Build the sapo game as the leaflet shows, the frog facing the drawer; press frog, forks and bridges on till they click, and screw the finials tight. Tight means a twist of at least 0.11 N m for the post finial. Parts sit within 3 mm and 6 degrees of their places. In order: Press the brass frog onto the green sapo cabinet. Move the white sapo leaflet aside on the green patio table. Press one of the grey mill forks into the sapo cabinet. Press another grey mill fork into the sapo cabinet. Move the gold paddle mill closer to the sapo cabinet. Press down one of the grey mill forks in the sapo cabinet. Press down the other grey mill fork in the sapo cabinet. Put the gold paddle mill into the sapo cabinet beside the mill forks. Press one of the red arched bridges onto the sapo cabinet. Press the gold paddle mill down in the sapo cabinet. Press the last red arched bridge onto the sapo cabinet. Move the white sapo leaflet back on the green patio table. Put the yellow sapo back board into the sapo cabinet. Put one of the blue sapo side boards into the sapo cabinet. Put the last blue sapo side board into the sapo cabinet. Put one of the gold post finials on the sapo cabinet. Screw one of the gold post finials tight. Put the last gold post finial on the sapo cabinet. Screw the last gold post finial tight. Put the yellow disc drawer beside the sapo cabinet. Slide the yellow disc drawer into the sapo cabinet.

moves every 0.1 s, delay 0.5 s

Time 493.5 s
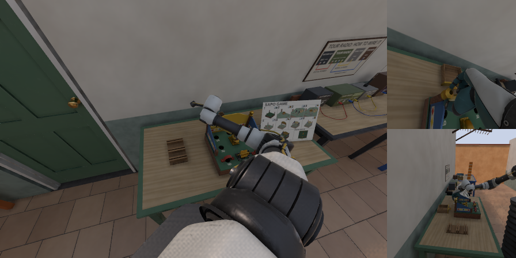C546 R524636403500600500520500598018t515524624i515570625m507543574r490541565l479539559e572593316 E454546

hold
Rt500504500i500496500
R499498499500500499500
Ri500496500
Rt500503500i500501500
R499499499500501500500
R499499499500503500500t500499500i500498499
R499499499500505500500t501507498i501489497m500500499r500500498l501501499
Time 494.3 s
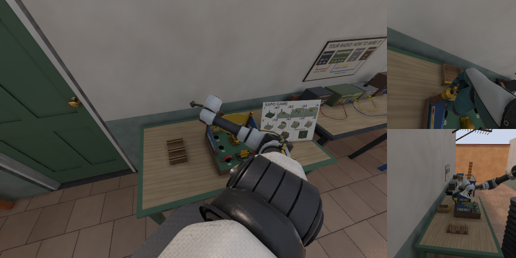C546 R524636402500600500520500598015t515526624i515569625m507543574r490540566l478539559e571594316 E454546

R499499499500506500500t501515495i502482495m500500497r500500497l501500497
R499499499500507500500t502520494i503479494l501500497
R499498499500507500500m500500497r500500497l501500497
R499498498500506500500m500500497r500500497
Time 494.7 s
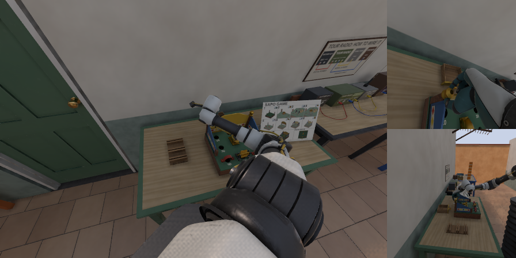C546 R524636402500600500521500598013t515528624i515569625m507543574r490540566l478539559e570595315 E454546

R499498499500506500500m500500497l500500498
R499499499500506500500t504518494m500500497r500500497l500500498
R499499499500506500500m500500497l500500498
R500498498500506500500
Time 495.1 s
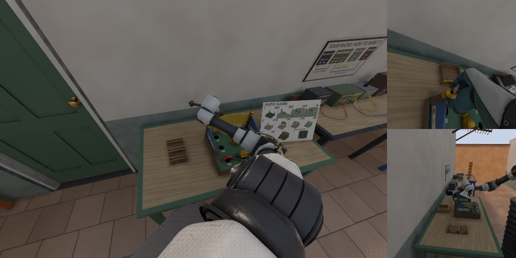C546 R524636402500600500530500596011t514529623i516566625m507543571r490540563l479539557e566599315 E454546

R500498499500507500500m500500497r500501498l500501498
R499498499500507499500
R499498498500505499500
R499498498500503500500t508519494m500501498r500501498l500501499
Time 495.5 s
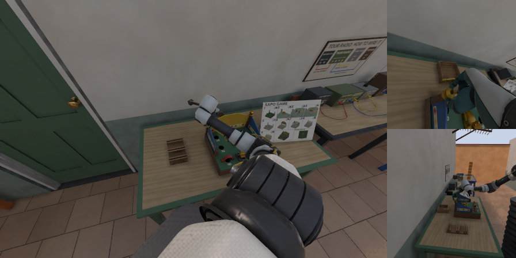C546 R524636402500600500538500593010t513530624i516566625m507544568r490540560l479539554e563601315 E454546

R500498498500502500500
R500498498500502500500
R500498498500503500500t509519494m500501500r500502499l500501500
hold
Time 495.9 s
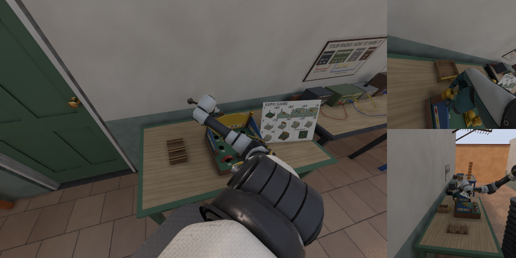C546 R524636402500600500546500589010t511529623i516566625m507544564r490541558l479540552e559604315 E454546

R499498499500503500500
hold
R500498498500503500500
Rt510519494
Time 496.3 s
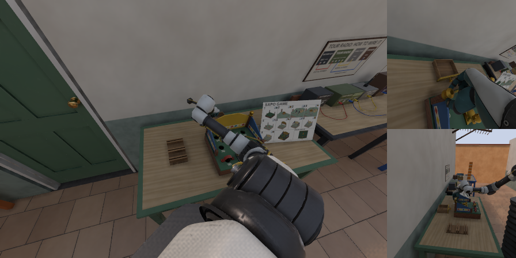C546 R524636402500600500548500588011t512529623i517566625m507545563r490541556l478541551e558604315 E454546

R499498499500500500500
hold
hold
hold
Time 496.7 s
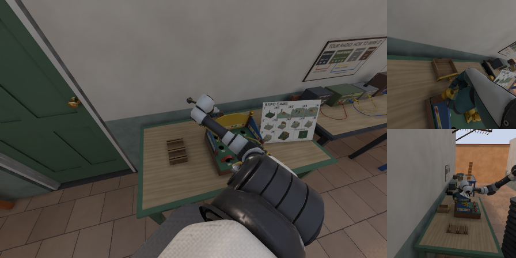C546 R524636402500600500551500586011t512529623i517566625m507545563r490543556l478542551e556605315 E454546

hold
hold
Rt511519494i501481494
hold
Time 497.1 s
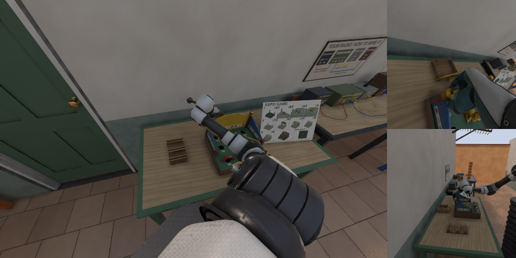C546 R524636402500600500551500586011t513529624i517566625m507545563r490543556l478542551e557605315 E454546

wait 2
R500497498t508517495i502484495
R500496498500500500500t504507498i501493498
R499495498t500499500i500501500
R499493498t499497500i500503500
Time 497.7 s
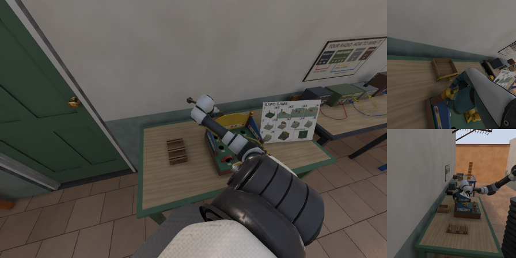C546 R524636402500600500551500586012t514529624i515566625m507545563r490543556l478542551e557605315 E454546

R499483499t499495500i500504500
R499473501500501500500t500488500i500509500m500499504r500499504l501498502
R497463507502504500500t501490500m500498507l500499503
R496457513504508501500i500505500m500498507r500498507l501498505
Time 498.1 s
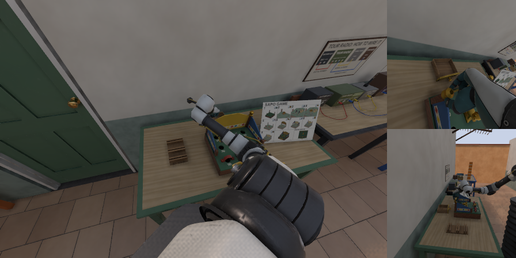C546 R524636402500600500550500587012t514529624i515567625m507545563r490543556l478542551e557604315 E454546

R493455520505511502500t501498501m500500506l500500504
R492457524505513502500m500500504r499501503l500500502
R491456526506513502500m499500503r500500502l500500502
R490455526507514502500r500500502
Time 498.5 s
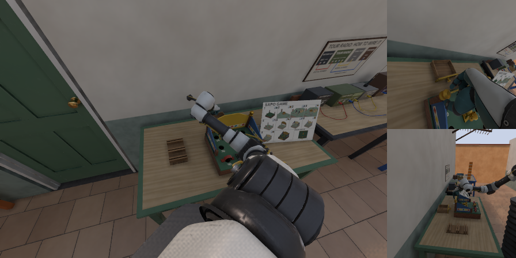C546 R524628403500600500551500586024t514520624i515574625m507545565r490542558l478541552e557601319 E454546

R490455526507514502500m500500501l500500502
R490456525507514502500r500499501l500500501
R490457526507514502500r500499501
R490458526507514502500l501499501
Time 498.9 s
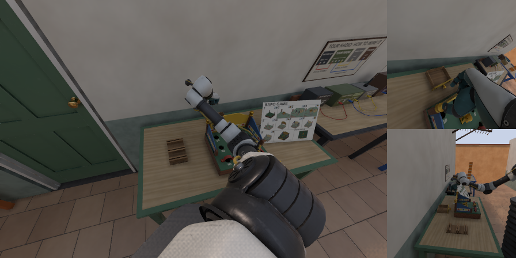C546 R521611412497600507564496576029t515516625i515577625m507543573r490542563l478540557e540599327 E454546

R491459525507513502500
R492460521506512501500
R493465517506510501500
R495471513505508501500
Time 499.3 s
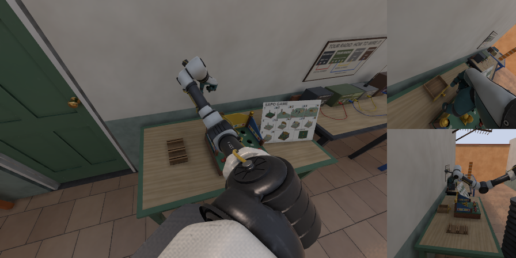C546 R517593423497598517578492562029t515516625i515577625m506543574r490541565l478540559e520587335 E454546

R497483506503505501500
hold
hold
hold
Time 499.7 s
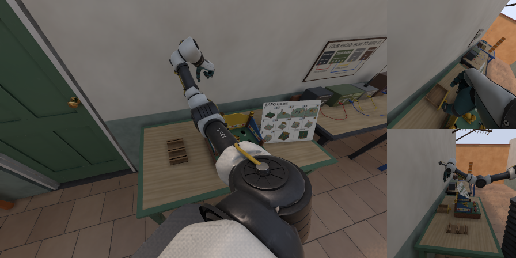C546 R514577434498597525588490546029t515516625i515577625m506543574r490540566l479539559e506568340 E454546

hold
hold
hold
R501498496
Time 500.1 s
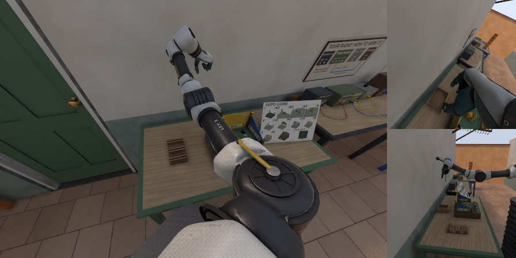C546 R513572437499596528591490540029t515516625i515577625m506543574r490540566l479539559e504562341 E454546

hold
hold
hold
R500498498
R501502498e501502501
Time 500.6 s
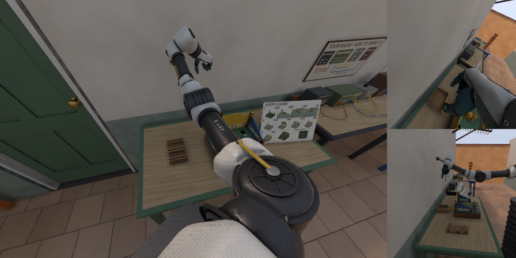C546 R513572437498596529591489540029t515516625i515577625m506543574r490540566l479539559e504562341 E454546

R501506498e501506501
R501511498e501512501
R500513499e500515502
R500518498e500521502
R500522498e500525502
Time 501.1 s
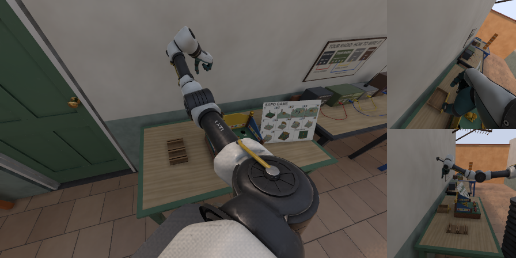C546 R513572437498596529591490540029t515516625i515577625m506543574r490540566l479539559e504562341 E454546

R500524498e501527502
R500526498e501529502
R500525498e501528502
R500523498e501527502
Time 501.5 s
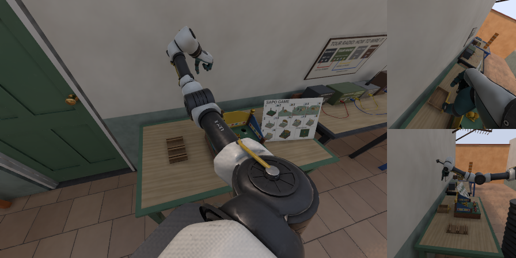C547 R514572437499596529591489540029t515516625i515577625m506543574r490540566l479539559e504563341 E454546

R500521497e501525503
R500519497e500523503
R500518498500500499500e500522503
R500517498e500522503
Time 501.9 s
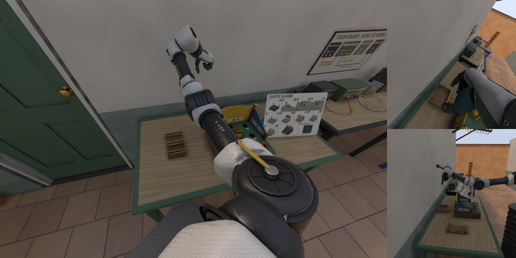C547 R515573435499596529591489540029t515516625i515577625m506543574r490540566l479539559e506565340 E454546

R500518498e500522504
R500518498e501523504
R500519498e500524504
R500519498e500524504
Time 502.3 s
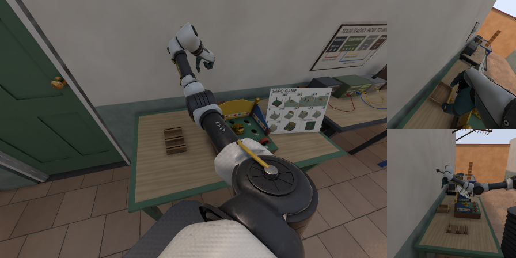C548 R517573434499596529591489540029t515516625i515577625m506543574r490540566l479539559e508567339 E454546

R500518498e500523504
R500518498e501523504
R501517498e500522504
R501517498e500523504
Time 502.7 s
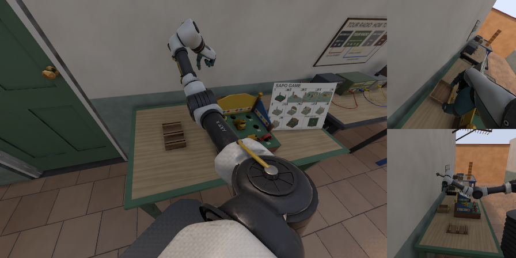C549 R519573432499596528591489540029t515516625i515577625m506543574r490540566l479539559e510568338 E454546

R500517499e500523505
R499520498e500525505
R500520498e500525505
R500519498e501525505
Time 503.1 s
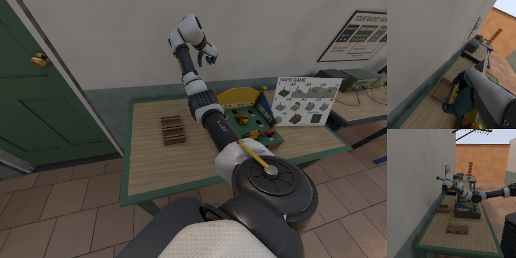C550 R522572429499596528591489540029t515516625i515577625m506543574r490540566l479539559e513569337 E454546

R500517498e500523505
R500516498e500522505
R501517498e500523505
R501518499e500524506
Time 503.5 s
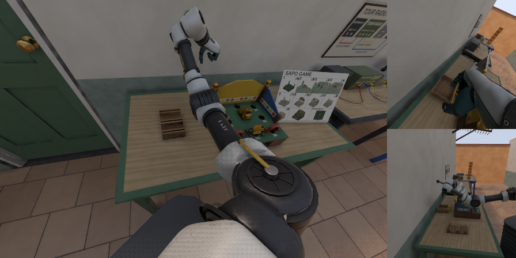C552 R526571426500596528591489539029t515516625i515577625m506543574r490540566l479539559e517571335 E454546

R500518498e500525506
R500518498e500525506
R500517498e500525506
R501518498e501526506
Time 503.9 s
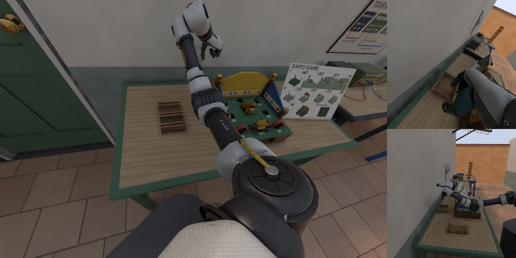C553 R530570423500596529591489539029t515516625i515577625m506543574r490540566l479539559e521571334 E454546

R500518498e501526506
R500516498e500525507
R500513498e499523508
R501509498e499519508
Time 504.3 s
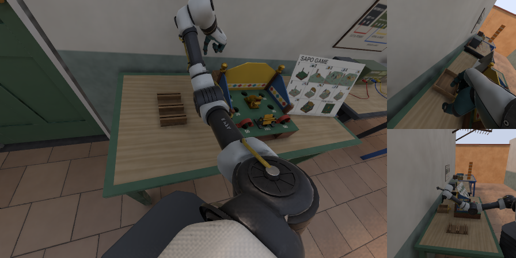C555 R534567419500596529592489539029t515516625i515577625m506543574r490540566l479539559e525572332 E454546

R501504498e500512505
R501499497500500501500e500505503
hold
hold
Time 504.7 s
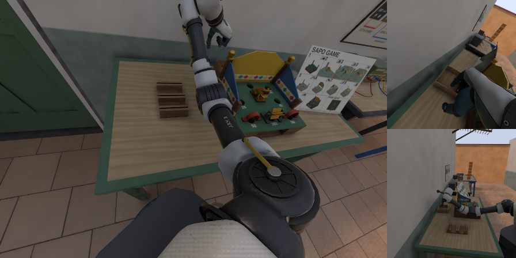C556 R540563414500596528592489538029t515516625i515577625m506543574r490540566l479539559e530571330 E454546

hold
hold
hold
Ri500501500
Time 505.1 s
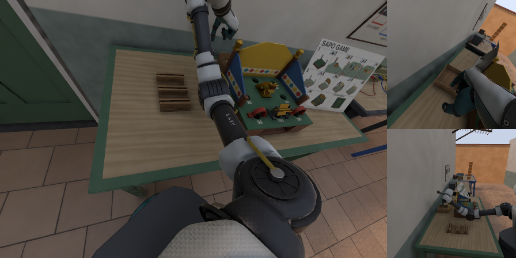C557 R543559411499596529592490538029t515516625i515577625m506543574r490540566l479539559e533569330 E454546

Rt500496500i501506501m499500507
Rt500486501i504513502m498507527
Rt500477500i505522500m499533546
Rt500476498i506519499m499556542
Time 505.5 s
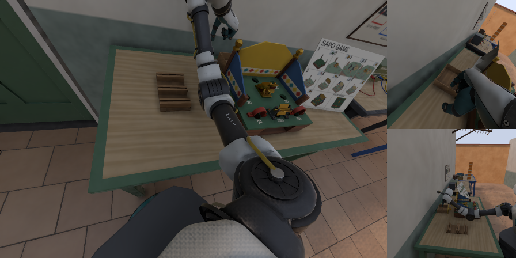C557 R543559412499596528592490538029t515516625i515577625m506543574r490540566l479539559e532569330 E454546

Ri506514497m500553522
Ri504507498m503530503
Rm502513499
hold
R502500499500500499500t500508501i500488501m500490500
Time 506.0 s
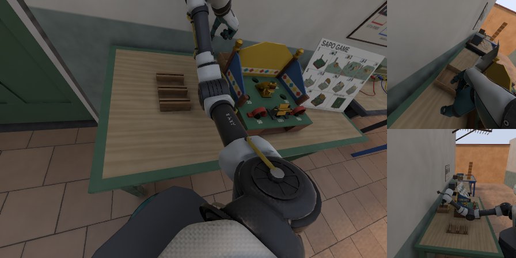C557 R543559412499596528592490538065t515498626i519596627m503561614r490540566l479539559e532569330 E454546

R509506499497502498500t500511501i500484501
R518513500494503496500t500515501i500486501m500488500
R524520503492504494500t500513500i500488500m500488500
R526524505491505493500t500513500i500488500m500488500
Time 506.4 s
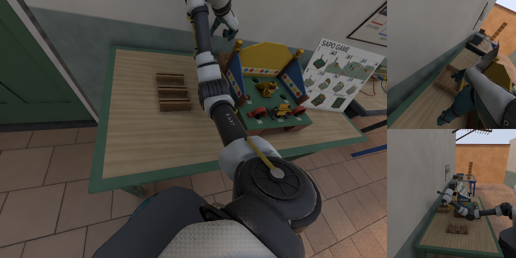C557 R543559412499596528592490538096t515488623i524606624m506604625r490540566l479539559e532569330 E454546

R526524505490505494500t500513500i500489500m500488500
R524522505491505494500t500512500i500488500m500488500
R521518504493504495500t500510500i500495500m500488500
R515513503495503496500t500508500i500494500m500495500
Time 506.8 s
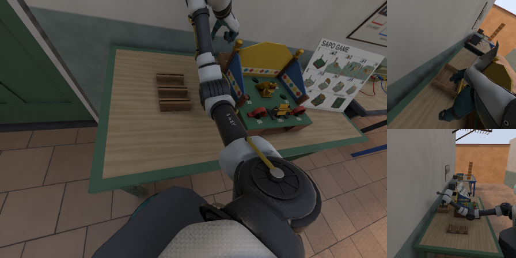C557 R548563412504597523593488536075t515501624i524590626m506592625r490540566l479539559e535569330 E454546

R508506501t500502500m500496500
Rt500503500
Rt500503499i500498499m500497499
Rt500501500i500499500m500499500
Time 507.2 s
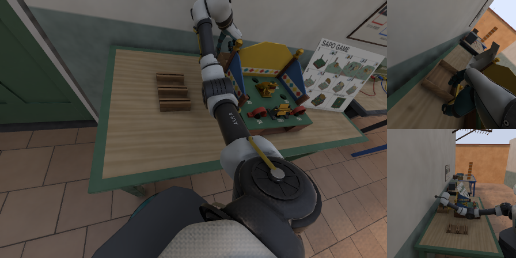C557 R557573414512599510594485532047t515515624i524576626m506578625r490540566l479539559e535567330 E454546

Rt500504500i500497500m500498500
Rt501509498i499495499m500496499r500500498l500500498
Rt499500500i500501500m500501500r499500500l500500501
R501498499t500497500r500500501l500500501
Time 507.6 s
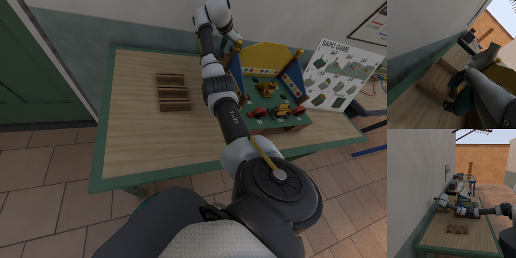C557 R561577415516599505594483530034t515522624i524571626m506570625r490540566l479539559e535565331 E454546

Rr500500501
hold
hold
R503510499
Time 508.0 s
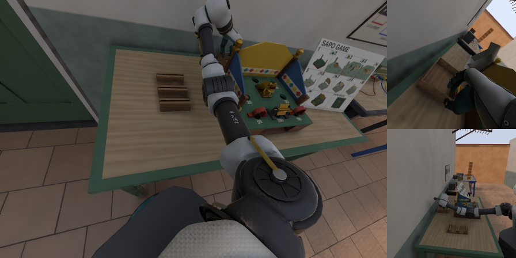C557 R561577415516599505594483530023t516529623i523567625m506567624r490540565l479539559e535565331 E454546

R506522500
R507529500
R505525500
R502515499500500500500
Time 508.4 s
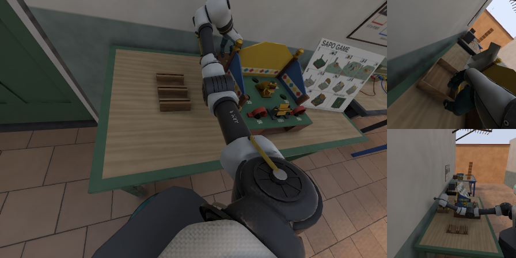C557 R562577415516599506594483530031t515524624i524570625m506570625r490540566l479539560e535565331 E454546

hold
hold
R500498498
hold
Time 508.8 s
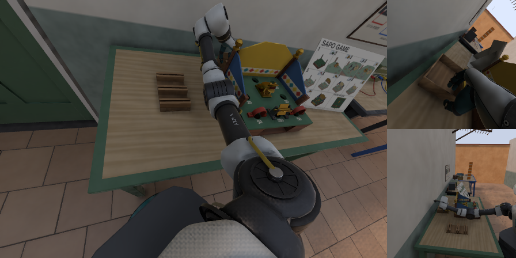C557 R564587416516599505594483530031t515524624i524570625m506570625r490540566l479539560e538570329 E454546

Rt500504500i500495500m500496500
hold
Ri500495500m500496500
Rt500503500i500495500m500496500
Ri500495500m500496500
Rt500503501i500495500m500496501
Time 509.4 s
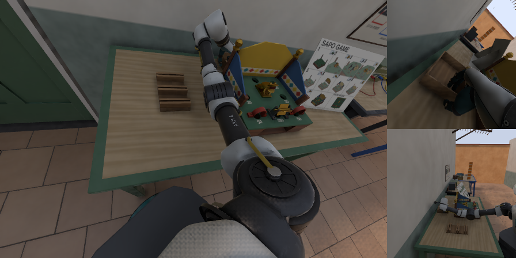C557 R564589416516599505594483530030t515524624i524569625m506570625r490540566l479539560e538571329 E454546

Rt500503501i500495500m500496501
Rt499504500i500494500m500495500
Rt499506500i500494500m500494500
Rt500506500i500494500m500494500
